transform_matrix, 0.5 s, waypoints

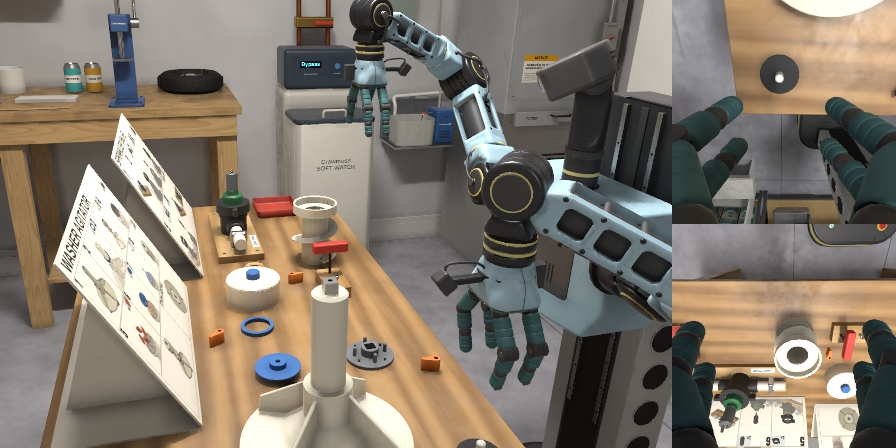R 326 -354 295, 0 0 -100, 0 100 0, 112, tips 19 -66 131, 19 66 131, -19 66 131, -19 -66 131. L 382 312 151, 0 0 -100, 0 -100 0, 59, tips 19 38 131, 19 -38 131, -19 -38 131, -19 38 131. Base. Camera 749 860 568, -26 -89 -37, -96 28 2
right matrix: -1.000 -0.001 -0.002 0.326 -0.001 1.000 0.001 -0.354 0.002 0.001 -1.000 0.295; gripper: 0.112; thumb: 0.019 -0.066 0.131; index: 0.019 0.066 0.131; middle: -0.019 0.066 0.131; ring: -0.019 -0.066 0.131
left matrix: 1.000 0.000 -0.001 0.382 0.000 -1.000 0.000 0.312 -0.001 0.000 -1.000 0.151; gripper: 0.059; thumb: 0.019 0.038 0.131; index: 0.019 -0.038 0.131; middle: -0.019 -0.038 0.131; ring: -0.019 0.038 0.131
base: 0.000 0.000 0.000

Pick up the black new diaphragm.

right matrix: -1.000 -0.001 -0.002 0.326 -0.001 1.000 0.002 -0.354 0.002 0.002 -1.000 0.295
left matrix: 1.000 0.000 -0.001 0.382 0.000 -1.000 0.001 0.315 -0.001 -0.001 -1.000 0.119; gripper: 0.046; thumb: 0.019 0.031 0.131; index: 0.019 -0.030 0.131; middle: -0.019 -0.030 0.131; ring: -0.019 0.030 0.131
